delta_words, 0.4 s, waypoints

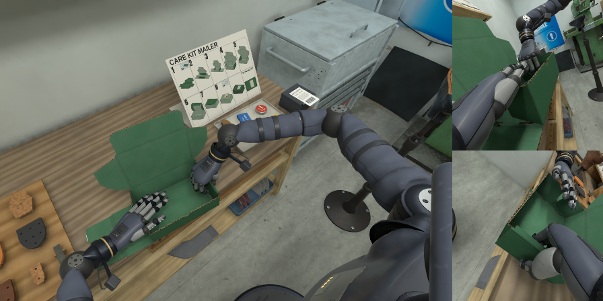R -32 735 427, 5 100 4, -80 7 -60, 3, tips 16 37 124, 20 55 123, 4 55 123, -12 54 120, -27 61 109. L -185 736 287, 50 79 36, -38 57 -73, 30, tips 56 -104 74, 27 -143 97, 4 -153 102, -17 -145 98, -40 -123 85. Base. Camera 1578, 3 78 63, 100 -4 0

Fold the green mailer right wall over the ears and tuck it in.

R right 1 down 2 away 3 ccw 3 close 3t505533484i500484493m500495498r500499500l500500500 L up 3 tipaway 0 close 1t500500500i500500500m500500500r500500500l500500500 B500500500
